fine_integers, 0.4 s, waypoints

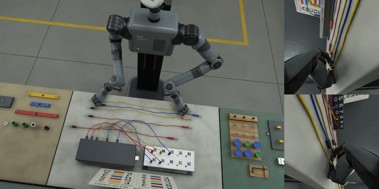R 385 -352 6, 5 -72 -69, 97 -13 20, 2, tips 17 32 107, 25 57 108, 6 44 66, -13 41 58. L 377 296 6, 3 72 -70, -97 -16 -21, 1, tips 17 -33 107, 25 -58 109, 6 -44 66, -13 -41 58. Base. Camera 965 22 1394, -44 -3 -90, -12 99 3
38502,-35198,584,18891,15106,-5876,153,1722,3235,10689,2487,5709,10832,560,4368,6573,-1340,4141,5796,37707,29562,615,-19123,14893,5950,81,1700,-3340,10694,2492,-5778,10882,560,-4364,6606,-1337,-4107,5797,0,0,0

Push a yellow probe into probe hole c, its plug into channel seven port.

38540,-35160,1080,18827,15162,-5934,52,1821,3990,10433,2387,4810,10433,560,4469,6337,-1332,4171,5655,37816,29543,1252,-19144,14945,5989,0,1800,-4140,10394,2392,-4828,10432,560,-4464,6362,-1342,-4250,5628,6,0,0
